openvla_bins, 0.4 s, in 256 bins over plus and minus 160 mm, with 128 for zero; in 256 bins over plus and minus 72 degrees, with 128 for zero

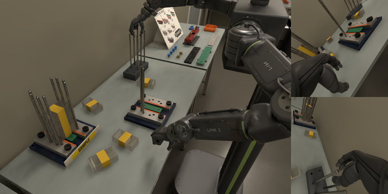R -48 -368 1157, 0 80 60, -99 10 -13, 26, tips 12 20 105, 20 59 105, 6 59 105, -9 34 55, -18 33 50. L 68 186 772, -1 79 61, 76 40 -51, 43, tips 13 -11 104, 20 -67 105, 5 -67 105, -8 -34 55, -18 -33 50. Base. Camera 691, 1 -79 -61

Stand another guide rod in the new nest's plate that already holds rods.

128 134 134 128 128 128 82 128 128 128 128 128 128 128 128 128 128 128 128 128 128 128 128 128 128 128 128 128 134 128 128 128 128 128 128 128 128 128 128 128 128 128 128 128 128 128 128
